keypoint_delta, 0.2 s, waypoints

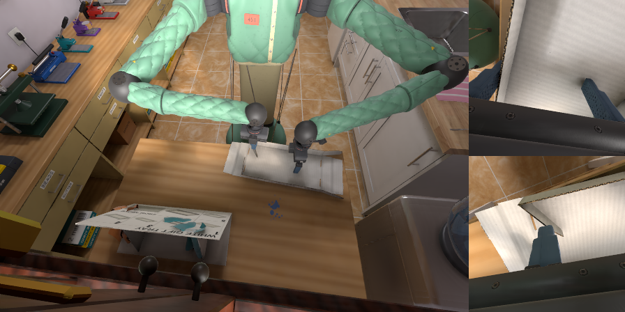R 46 812 553, 0 100 0, 97 0 -24, 0. L 234 852 502, 0 100 4, -11 4 -99, 109. Base. Camera 868, -4 85 53, 100 5 0

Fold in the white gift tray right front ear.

R461491516511500497519497495 L499512496502506509503491517 B500500500
